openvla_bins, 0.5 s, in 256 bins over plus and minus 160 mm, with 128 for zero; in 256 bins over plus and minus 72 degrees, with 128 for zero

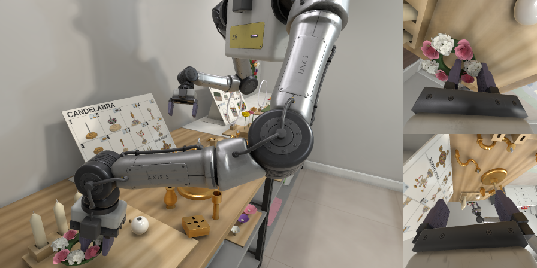R -83 -91 1034, -12 96 -25, 98 8 -17, 94. L -223 235 517, -20 92 35, 98 20 2, 34. Base. Camera 473, 2 -94 -34

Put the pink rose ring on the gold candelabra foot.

128 128 128 128 128 128 255 160 73 145 128 127 130 76 128 128 128
